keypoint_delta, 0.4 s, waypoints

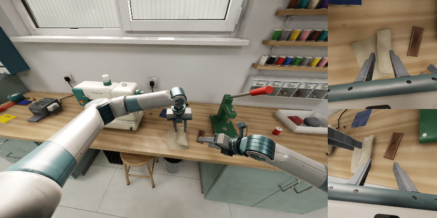R 226 522 384, -38 70 60, 84 53 -9, 64. L 101 522 476, 15 98 13, 98 -14 -11, 42. Base. Camera 588, 0 61 80, 100 0 0

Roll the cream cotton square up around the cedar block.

R501500500 L580527491398521510394464511 B500500500
